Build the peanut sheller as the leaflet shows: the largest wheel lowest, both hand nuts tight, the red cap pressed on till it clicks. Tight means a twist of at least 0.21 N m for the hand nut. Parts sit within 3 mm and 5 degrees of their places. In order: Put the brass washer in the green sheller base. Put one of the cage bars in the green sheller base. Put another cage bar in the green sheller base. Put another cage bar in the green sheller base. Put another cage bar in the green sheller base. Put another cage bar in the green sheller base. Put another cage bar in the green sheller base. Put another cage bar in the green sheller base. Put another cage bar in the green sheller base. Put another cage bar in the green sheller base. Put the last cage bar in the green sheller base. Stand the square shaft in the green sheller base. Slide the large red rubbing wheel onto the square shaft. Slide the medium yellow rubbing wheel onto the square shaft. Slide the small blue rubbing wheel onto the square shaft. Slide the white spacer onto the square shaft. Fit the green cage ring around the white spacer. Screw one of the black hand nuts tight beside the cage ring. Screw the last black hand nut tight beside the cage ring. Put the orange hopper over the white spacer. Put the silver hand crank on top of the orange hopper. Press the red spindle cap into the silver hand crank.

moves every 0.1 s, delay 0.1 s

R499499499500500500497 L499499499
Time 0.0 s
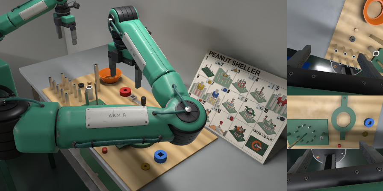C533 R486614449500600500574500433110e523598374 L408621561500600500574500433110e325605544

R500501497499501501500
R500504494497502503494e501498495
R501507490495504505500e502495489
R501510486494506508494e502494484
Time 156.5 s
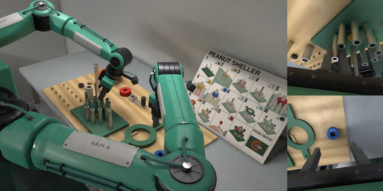C533 R518644416500600500562500421070e517594323 L456655486458590513473501404015e399577517

L498502500
L498502500
L498502500
L498501499
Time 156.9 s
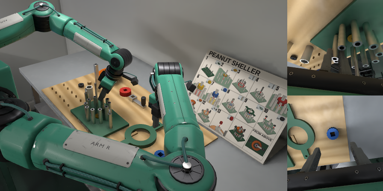C533 R518644416500600500562500421070e517594323 L456657487458590512473500404015e399578517

L498501499
L498502499
L498502500
L498502500
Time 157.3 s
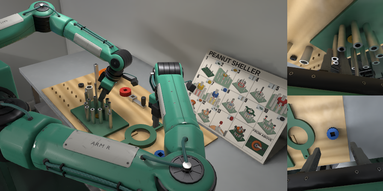C533 R518644416500600500562500421070e517594323 L456658487458590512473500404015e399578517

hold
L498501500
hold
hold
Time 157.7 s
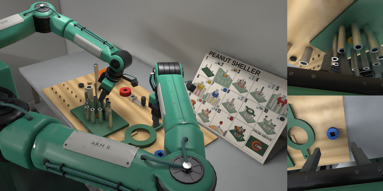C533 R518644416500600500562500421070e517594323 L456658487458590512473500404015e399579517

L498499500500500500514
L498499500500500500510
hold
L499499500
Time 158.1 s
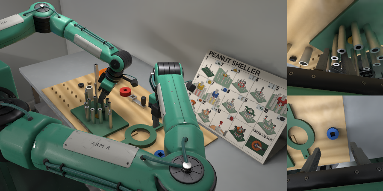C533 R518644416500600500562500421070e517594323 L456659487458590512473500404026e399579517

hold
L500493499
L501483499
L501471499
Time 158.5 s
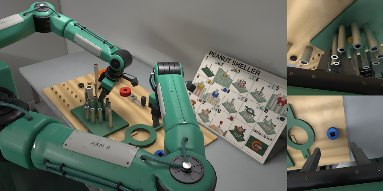C533 R518644416500600500562500421070e517594323 L456658487458590512473500404025e399579517

L499462500e496479498
L499457500
L502455501
L502461504500498499500
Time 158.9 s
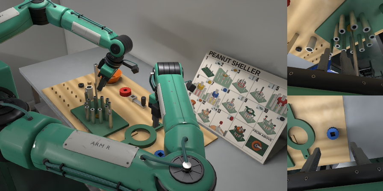C533 R518643416500600500562500421070e517594323 L457640486458590512473500404025e397570516

L499471508501495498505e492485501
L495482514501492496500
L492491520501488494500
L491497523501486493500
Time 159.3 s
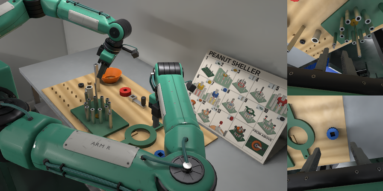C533 R518644416500600500562500421070e517594323 L457630491461592509481502402030e393564517

L492498524501485493500
L493498523502485492500
L492498523502485492500e478496512
L491497524502485493500
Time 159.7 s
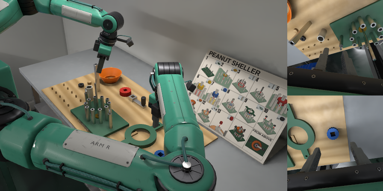C533 R518644416500600500562500421070e517594323 L454629501470595504504505400030e383563525

L490497525501485493505
L491498526501486492500
L492498526502486492500
L492497525502486493500
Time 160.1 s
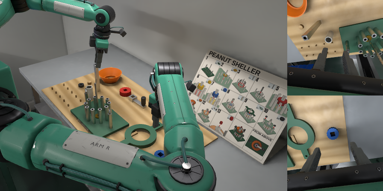C533 R518643416500600500562500421070e517594323 L451629512480598500526505404035e372562530

L491497525501485493500
L490498526501485492500e476499509
L490498526502485492504
L491500524502486493500
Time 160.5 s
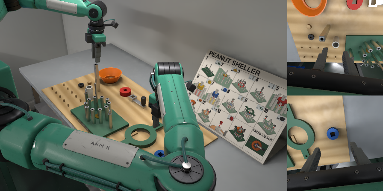C533 R518643416500600500562500421070e517594323 L448628523492600499548503412035e362562535

L492504522501487493500
L495509516501490495497
L496514508
L497514502
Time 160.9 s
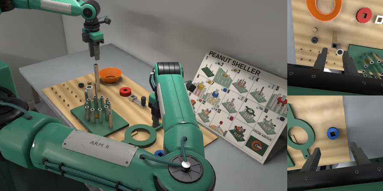C533 R518643416500600500562500421070e517594323 L446631531500600500562500421036e353563538

L498509500
L499505499
L499504499
L499504500
